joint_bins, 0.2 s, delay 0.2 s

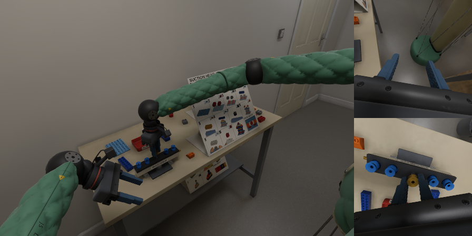R joints 76 7 -94 83 -103 83 -127, 751 207 111, 0 0 -100, -41 91 0, 23. L joints 28 72 -39 111 -58 86 -92, 559 389 189, -37 -67 -64, -87 49 0, 60. Torso joints 794. Base. Camera 183 506 660, 68 -52 -52, -63 -77 -6

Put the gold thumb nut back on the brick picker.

128 128 128 128 128 128 127 1 128 128 128 128 128 128 128 140 128 128 128 128
